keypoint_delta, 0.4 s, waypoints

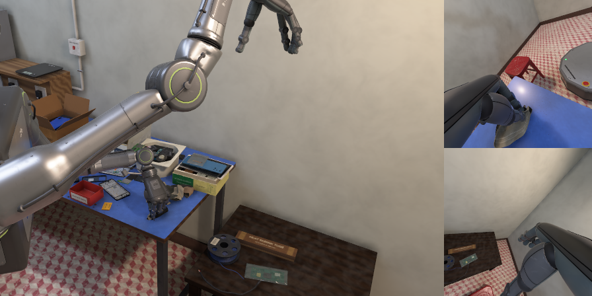R 127 236 982, 0 100 0, 95 0 32, 114, tips 18 -13 147, 25 124 148, 5 125 149, -15 125 145, -33 123 122. L -220 1035 1275, -4 100 5, -60 -6 80, 0, tips 18 -47 150, 21 -63 150, 7 -53 75, -12 -50 67, -26 -49 61. Camera 1054, 3 48 88, 100 -7 0

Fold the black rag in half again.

R500500501500500499500499499 L498497501497499504503500497t500503497i498495499m500502509r501503505l500501504
